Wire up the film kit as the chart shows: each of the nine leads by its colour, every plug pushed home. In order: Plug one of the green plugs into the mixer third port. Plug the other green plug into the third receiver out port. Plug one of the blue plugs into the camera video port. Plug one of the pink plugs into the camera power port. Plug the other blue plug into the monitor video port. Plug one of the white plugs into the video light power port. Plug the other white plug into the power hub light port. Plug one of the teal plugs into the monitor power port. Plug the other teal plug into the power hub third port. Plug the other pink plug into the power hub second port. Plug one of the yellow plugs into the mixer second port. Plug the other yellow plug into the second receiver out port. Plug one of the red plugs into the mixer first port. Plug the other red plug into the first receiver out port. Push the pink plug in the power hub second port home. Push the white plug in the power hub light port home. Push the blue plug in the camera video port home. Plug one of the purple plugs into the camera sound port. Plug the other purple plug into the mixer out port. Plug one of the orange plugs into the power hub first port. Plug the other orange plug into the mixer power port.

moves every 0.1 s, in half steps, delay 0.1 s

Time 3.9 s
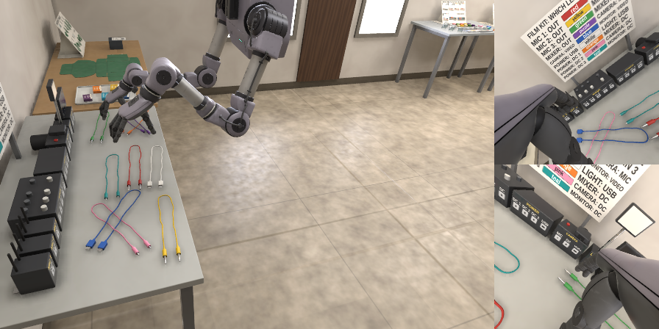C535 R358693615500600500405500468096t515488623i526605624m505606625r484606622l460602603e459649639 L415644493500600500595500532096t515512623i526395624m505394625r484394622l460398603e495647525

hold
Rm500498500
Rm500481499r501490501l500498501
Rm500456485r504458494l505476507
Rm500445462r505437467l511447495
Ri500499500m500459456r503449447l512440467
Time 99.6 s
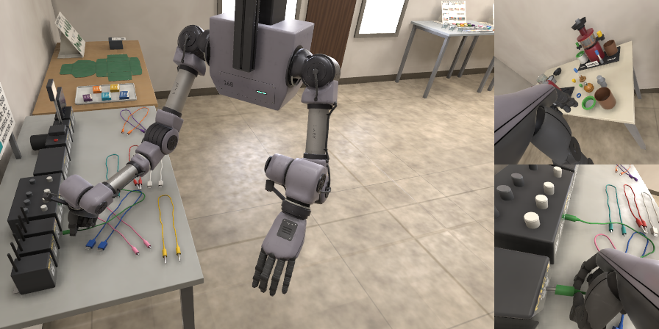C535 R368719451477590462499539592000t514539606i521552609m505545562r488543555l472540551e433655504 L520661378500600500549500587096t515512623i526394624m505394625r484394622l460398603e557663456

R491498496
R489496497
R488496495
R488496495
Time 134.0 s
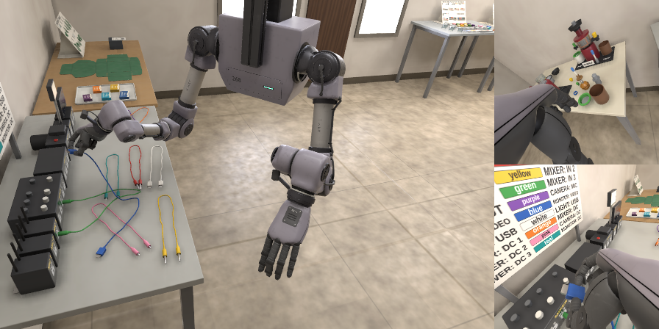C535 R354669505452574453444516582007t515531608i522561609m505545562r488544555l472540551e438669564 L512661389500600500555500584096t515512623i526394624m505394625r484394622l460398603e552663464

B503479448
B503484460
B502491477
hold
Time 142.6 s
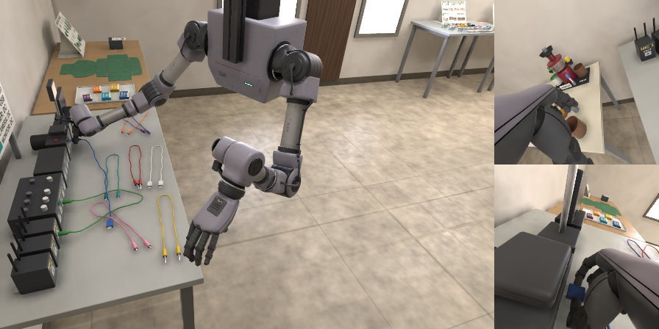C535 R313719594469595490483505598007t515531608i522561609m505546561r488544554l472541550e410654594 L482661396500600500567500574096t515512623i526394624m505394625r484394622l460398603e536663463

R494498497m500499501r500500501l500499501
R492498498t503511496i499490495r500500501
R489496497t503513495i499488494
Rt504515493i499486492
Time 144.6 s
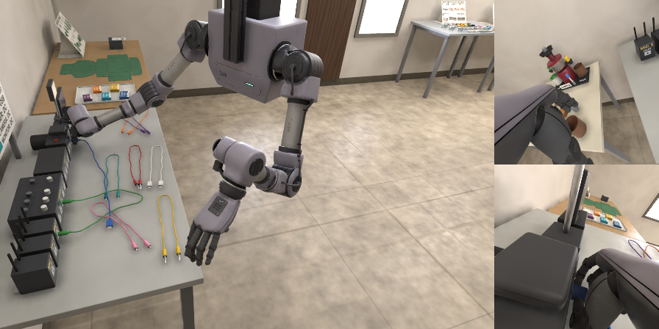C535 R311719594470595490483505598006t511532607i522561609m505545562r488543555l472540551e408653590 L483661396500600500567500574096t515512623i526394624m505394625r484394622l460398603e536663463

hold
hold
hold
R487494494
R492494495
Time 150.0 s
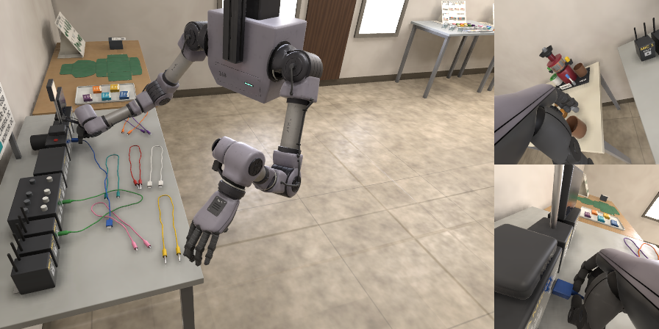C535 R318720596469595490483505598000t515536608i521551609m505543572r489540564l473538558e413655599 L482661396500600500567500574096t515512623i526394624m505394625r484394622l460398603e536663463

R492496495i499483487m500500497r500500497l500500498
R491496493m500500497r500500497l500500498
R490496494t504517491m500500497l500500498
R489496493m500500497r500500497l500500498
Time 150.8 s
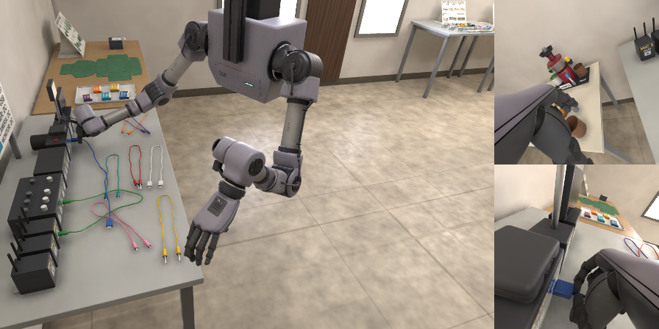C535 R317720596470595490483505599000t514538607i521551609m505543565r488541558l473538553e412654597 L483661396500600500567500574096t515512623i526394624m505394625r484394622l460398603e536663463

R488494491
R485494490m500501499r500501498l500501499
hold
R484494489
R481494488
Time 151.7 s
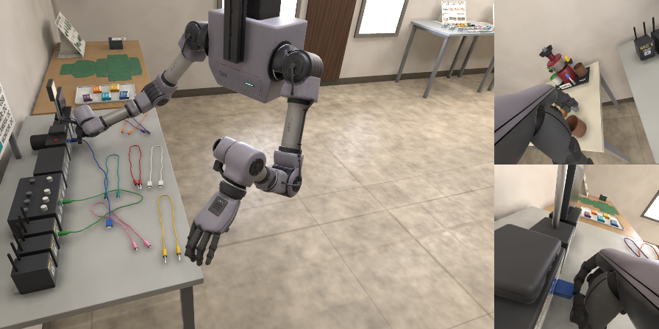C535 R316720596470595491484504599000t513538606i521551608m505544563r488542556l472540551e411654596 L483661396500600500567500574096t515512623i526394624m505394625r484394622l460398603e536663463

hold
hold
hold
R483492491
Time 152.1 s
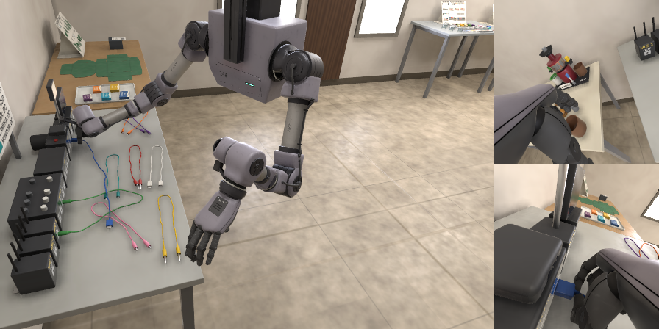C535 R316721596470595491484505599000t513538606i521551608m505544563r488542556l472540551e411654595 L483661396500600500567500574096t515512623i526394624m505394625r484394622l460398603e536663463

R491496493
R499500498
R503502501
R503502501
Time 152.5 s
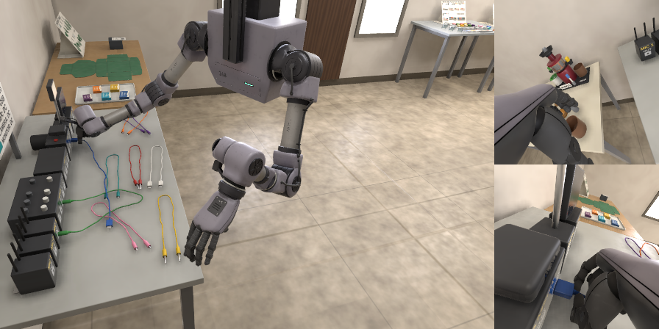C535 R317720596469594490483505598000t513538607i521551608m505544563r488542556l472540551e413655598 L482661396500600500567500574096t515512623i526394624m505394625r484394622l460398603e536663463

R502502499
R502502499500500500500
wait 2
Rt504514493i499486491r500501501
Rt503504498i500498496m500500504r500499504l500499503
Rt502493501i501511500m500499509r500498508l500499504
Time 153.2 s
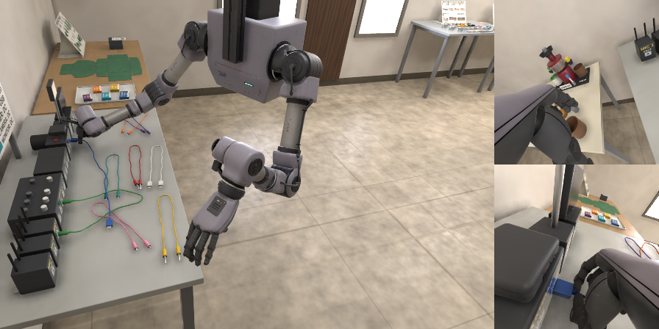C535 R317721596469594490483505598000t514537607i521551608m505544564r488542557l472539552e413655598 L482661396500600500567500574096t515512623i526394624m505394625r484394622l460398603e536663463

Rt501488502i501516501m500500508r500499507l500499505
Rt501487503i502516502m500500506r500499506l500499505
Rt500493501i501508501m500500504l500499504
hold
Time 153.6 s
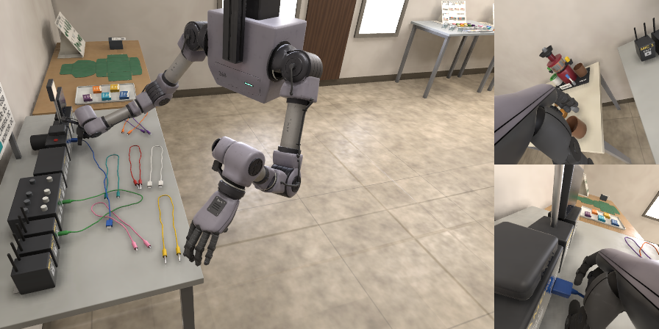C535 R317721596469595490483505598016t516525609i523568609m505544573r489540565l473538558e413655598 L482661396500600500567500574096t515512623i526394624m505394625r484394622l460398603e536663463

Rt500501499i500499500m500500501r500500501
hold
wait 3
R500488504498502501500i500499500
R505476509499502503500t500503499i500497499m500500498r500500498l500500499
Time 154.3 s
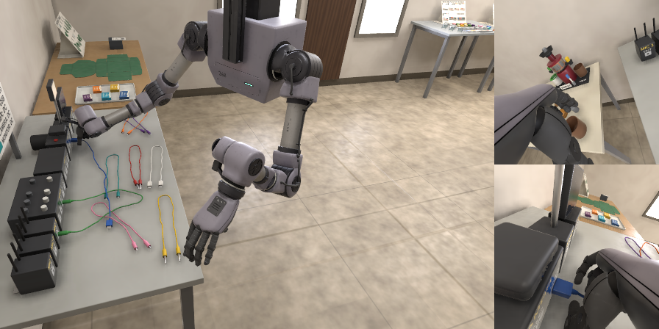C535 R317720596468594490484505599014t516526608i523567609m505544574r489540566l473538559e413655599 L482661395500600500567500574096t515512623i526394624m505394625r484394622l460398603e536663463

R510462513499500503500t499500500i500499500m500499500r500499500l500500501
R515450510499496503500t500500501m500500501r500500501
R523444489498486501500t500499501i500501501m500500501r500500501l500500501
R534448466497478499500
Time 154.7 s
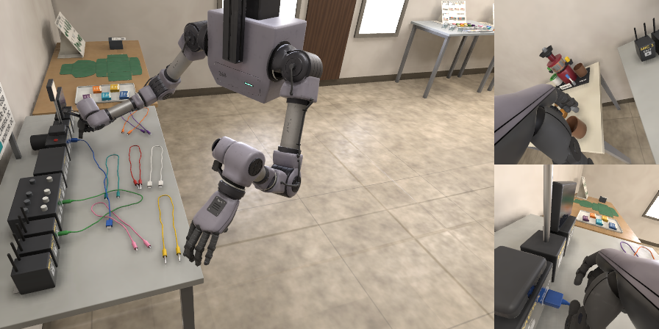C535 R320710597467594488479505598013t515527609i523566609m505543574r489540566l473538560e416651612 L482661396500600500567500574096t515512623i526394624m505394625r484394622l460398603e536663463

R537454448499474498500
R535462438499474498500
R537472429499476498500
R541484427500478500500
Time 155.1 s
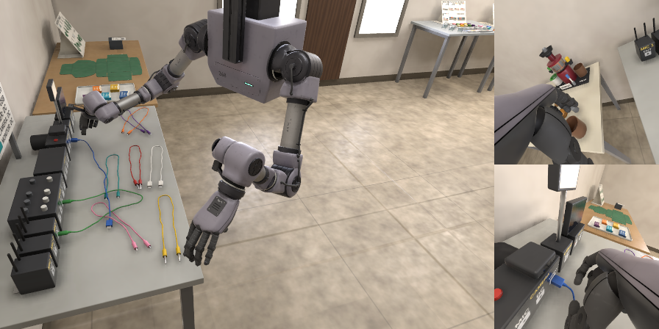C535 R329701584470594482462506592013t515526609i523566610m505543574r489540566l473538560e419650618 L482661396500600500567500574096t515512623i526394624m505394625r484394622l460398603e536663463

R543492424502478499500
R543498424501478497500
R543500424500476496500
R545500427501476495500
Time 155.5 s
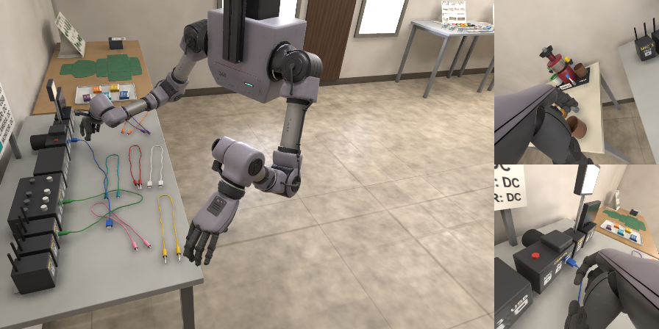C535 R338700567475594478447506585013t515526609i523566610m505543574r489540566l473538560e426658610 L482661396500600500567500574096t515512623i526394624m505394625r484394622l460398603e536663463

R546500424501472495500
R546502424500470493500
R545504430499470491500
R539502436499470491500
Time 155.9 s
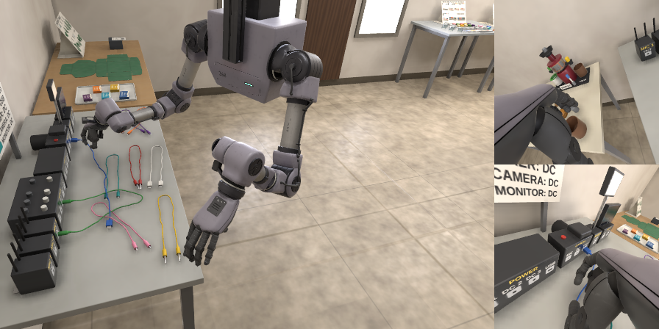C535 R349700551485596475431508572013t515526609i523566610m505543574r489540566l473538560e434665600 L482661396500600500567500574096t515512623i526394624m505394625r484394622l460398603e536663463

R536502439500468493500
R532502440499466494500
R529506443497468495500
R528508444497468495500
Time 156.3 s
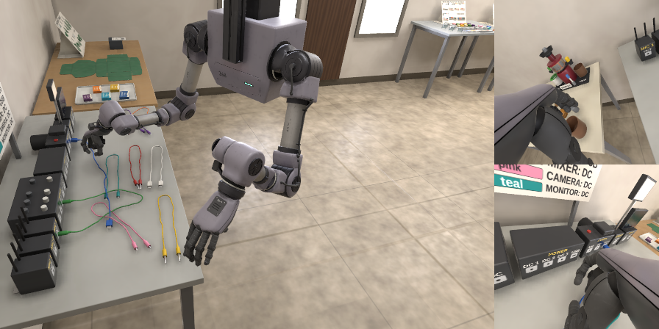C535 R356701538496596472416512553013t515526609i523566610m505543574r489540566l473538560e440669592 L482661396500600500567500574096t515512623i526394624m505394625r484394622l460398603e536663463

R527510447496468498500
R525508448496468500500
R524510451496468500500
R525510453494468501500
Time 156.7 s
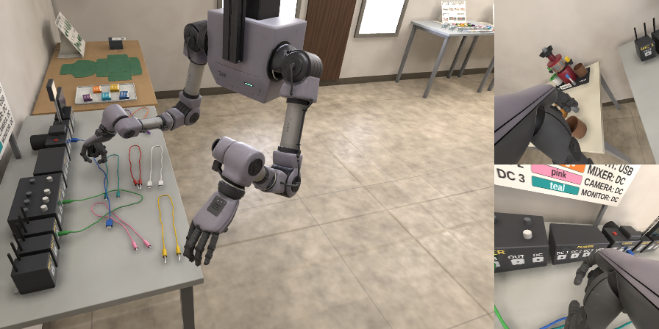C535 R362703527504595470406513530013t515526609i523566610m505543574r489540566l473538560e445671586 L482661396500600500567500574096t515512623i526394624m505394625r484394622l460398603e536663463

R526512454493468504500
R527512459495470508500
R524512462495472508500
R519510470493478509500
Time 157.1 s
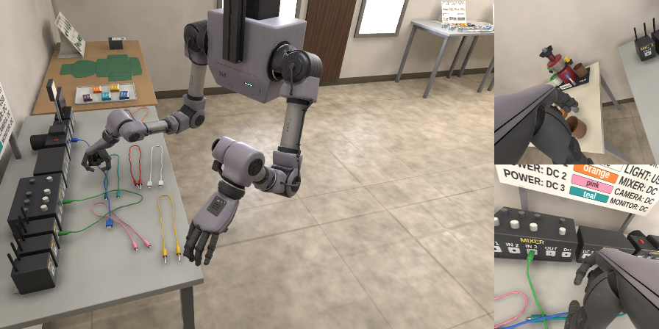C535 R367705518507595468401510510013t515526609i523566610m505543574r489540566l473538560e450672583 L482661396500600500567500574096t515512623i526394624m505394625r484394622l460398603e536663463

R515506477494482506500
R510504485496488505500
R504502491
hold
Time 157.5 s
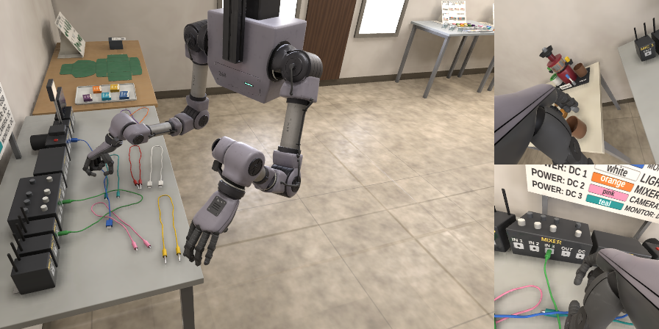C535 R370706514506594466400506498013t515526609i523566610m505543574r489540566l473538560e454672583 L482661396500600500567500574096t515512623i526394624m505394625r484394622l460398603e536663463

hold
hold
B500501504
B499506514
B497512530
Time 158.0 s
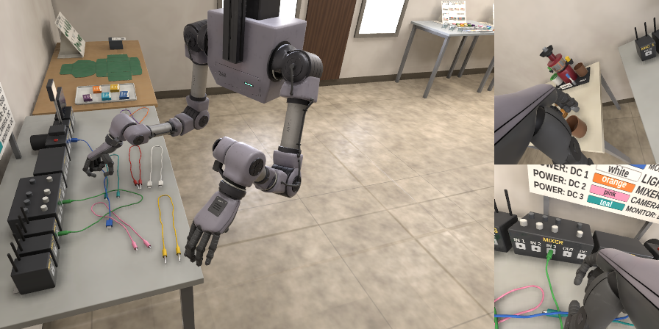C535 R371706511507594466400506497013t515526609i523566610m505543574r489540566l473538560e455673581 L485661395500600500565500576096t515512623i526394624m505394625r484394622l460398603e538663463

B495518544
B493523556
B492526565
B492528571
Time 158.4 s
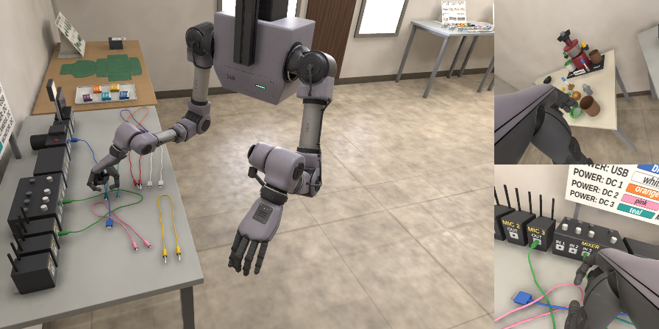C535 R388707485512594467402506481013t515526609i523566610m505543574r489540566l473538560e459673568 L518661389500600500553500585096t515512623i526394624m505394625r484394622l460398603e560663465

B491528573
B492527569
B492525563
B494521553
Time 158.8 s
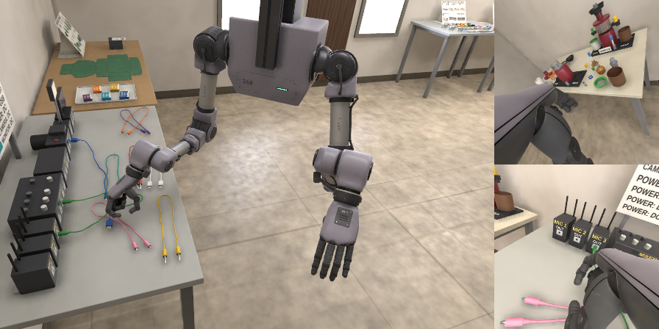C535 R415707457519594471408506461013t515526609i523566610m505543574r489540566l473538560e467673552 L563661389500600500534500594096t515512623i526394624m505394625r484394622l460398603e587663472

B496516540
B497510525
B499504511
hold
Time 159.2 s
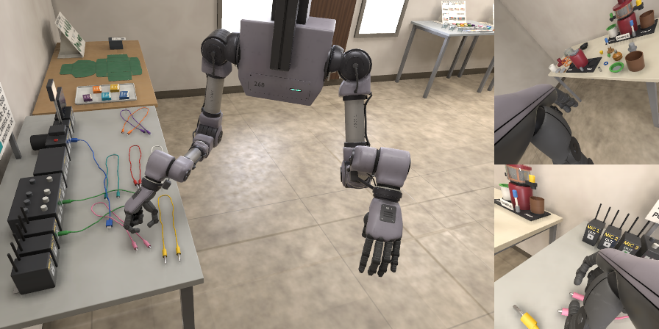C535 R428707447521594473412506453013t515526609i523566610m505543574r489540566l473538560e471673546 L581661392500600500526500597096t515512623i526394624m505394625r484394622l460398603e598663477

hold
hold
hold
R501506502
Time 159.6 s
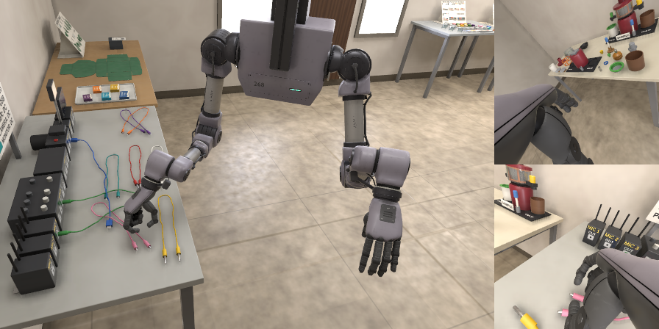C535 R427707447521594472412506453013t515526609i523566610m505543574r489540566l473538560e471673546 L580661392500600500526500597096t515512623i526394624m505394625r484394622l460398603e597663477

R499512503
R499522503
R498528501
R501534502
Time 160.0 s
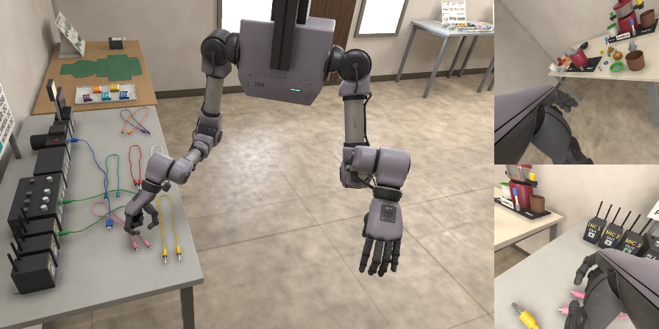C535 R427711447521594472412506453013t515526609i523566610m505543574r489540566l473538560e471673547 L580661392500600500526500597096t515512623i526394624m505394625r484394622l460398603e597663477

R501536502500502500500
R499536503
R496532505
R496526505
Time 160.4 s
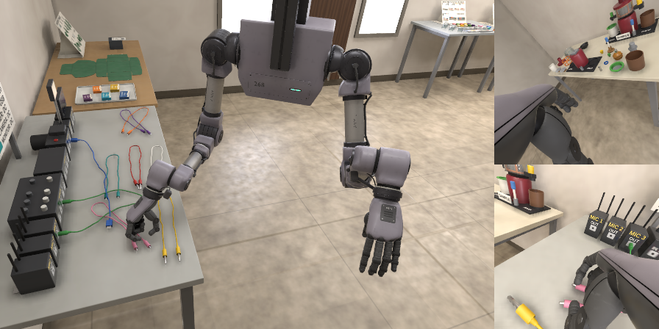C535 R426718448521594472411506454013t515526609i523566610m505543574r489540566l473538560e472673547 L580661392500600500526500597096t515512623i526394624m505394625r484394622l460398603e597663477

R499518503
R501508502
hold
hold
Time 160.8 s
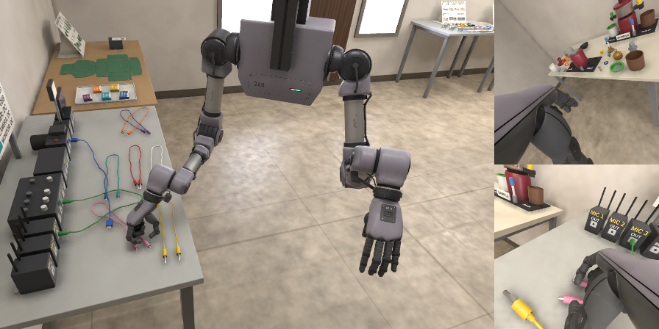C535 R426721448521594472411506454013t515526609i523566610m505543574r489540566l473538560e472673548 L580661392500600500526500597096t515512623i526394624m505394625r484394622l460398603e597663477

R492500498500504500500
R485502497500506500500
R477502497500512500500
R474502499500516500500
R469502499500518500500
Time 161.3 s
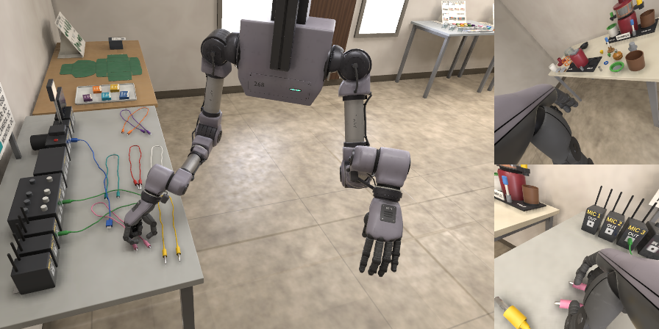C535 R422721448519594471409506460013t515526609i523566610m505543574r489540566l473538560e470672546 L580661392500600500526500597096t515512623i526394624m505394625r484394622l460398603e597663477

R470502497500516500500
R476500495500512500500
R484500496501508502500
R493500500501506502500
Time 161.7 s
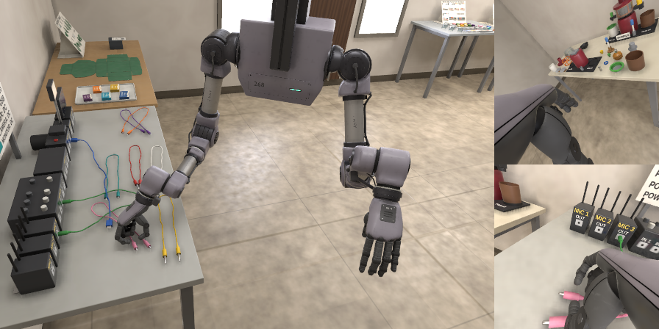C535 R417721447516594469405507470013t515526609i523566610m505543574r489540566l473538560e467672544 L580661392500600500526500597096t515512623i526394624m505394625r484394622l460398603e597663477

R497500499
R500500500
hold
hold
R500504500
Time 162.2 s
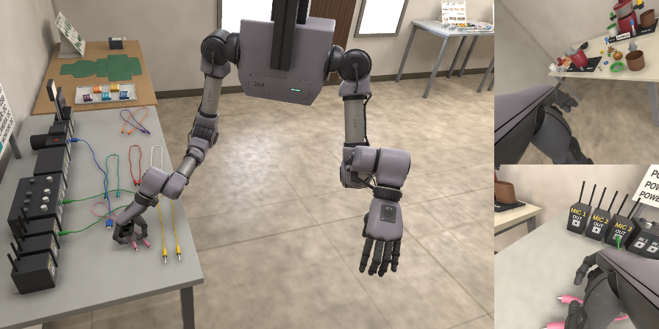C535 R416721447515594469404506472013t515526609i523566610m505543574r489540566l473538560e467672543 L580661392500600500526500597096t515512623i526394624m505394625r484394622l460398603e597663477

R500508500
R503510501
R502512499
R502512499
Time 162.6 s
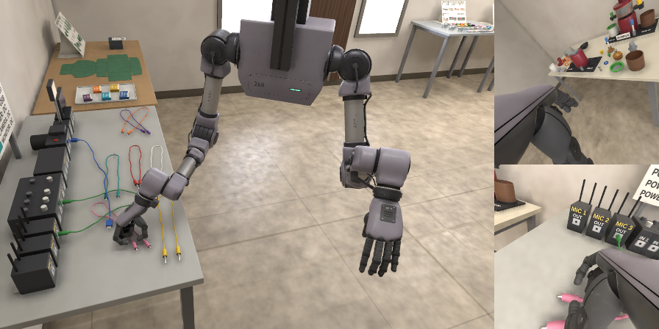C535 R416723447515594469404506472013t515526609i523566610m505543574r489540566l473538560e468672543 L580661392500600500526500597096t515512623i526394624m505394625r484394622l460398603e597663477

R499510498500502500500
R500510500
R502510499
R502508499
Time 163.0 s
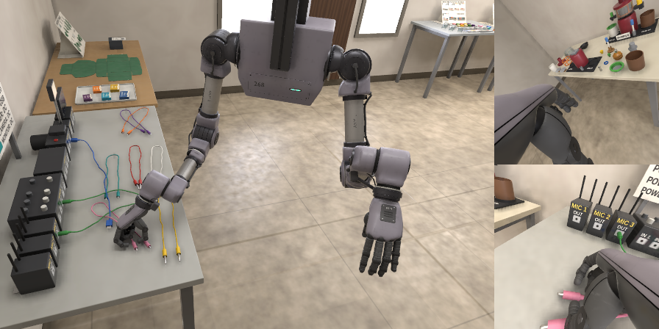C535 R416726447515594469404506472013t515526609i523566610m505543574r489540566l473538560e468672543 L580661392500600500526500597096t515512623i526394624m505394625r484394622l460398603e597663477

hold
R500504500
R500500500
hold
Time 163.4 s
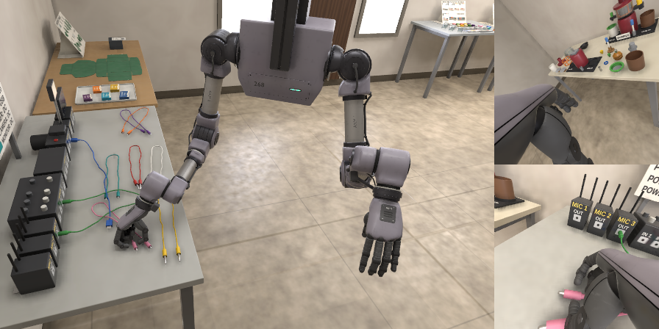C535 R416726447515594469404506472013t516526608i523566610m505543574r489540566l473538560e468672542 L580661392500600500526500597096t515512623i526394624m505394625r484394622l460398603e597663477

hold
hold
hold
hold
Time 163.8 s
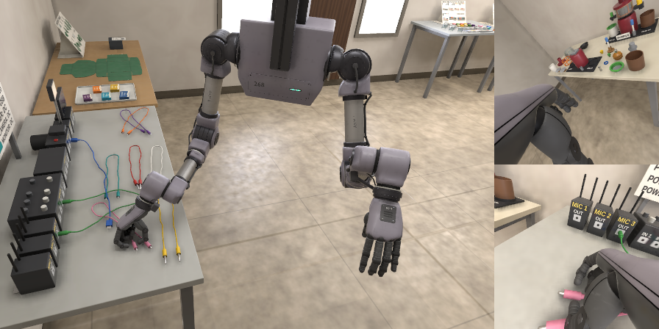C535 R416726447515594469404506472013t516526609i523566610m505543574r489540566l473538560e468672542 L580661392500600500526500597096t515512623i526394624m505394625r484394622l460398603e597663477

hold
R501498502
hold
R498496497
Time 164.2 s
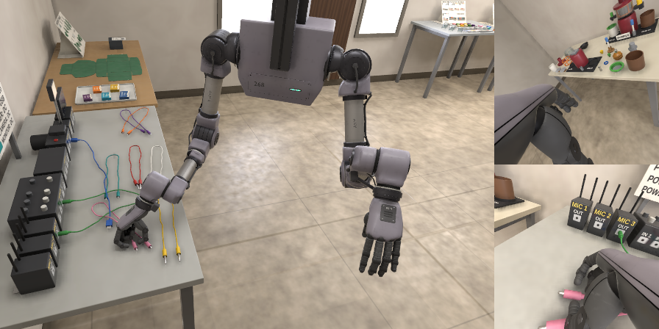C535 R416726447515594469404506472013t516526609i523566610m505543574r489540566l473538560e468672543 L580661392500600500526500597096t515512623i526394624m505394625r484394622l460398603e597663477

R493496492
R489498493
R490500494
R490500494
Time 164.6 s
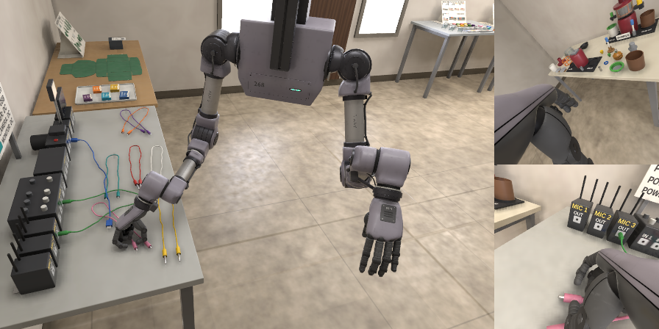C535 R415725446515594469404506472013t516526609i523566610m505543574r489540566l473538560e467672541 L580661392500600500526500597096t515512623i526394624m505394625r484394622l460398603e597663477

R489500493
R489500493
R491500493
R498502497
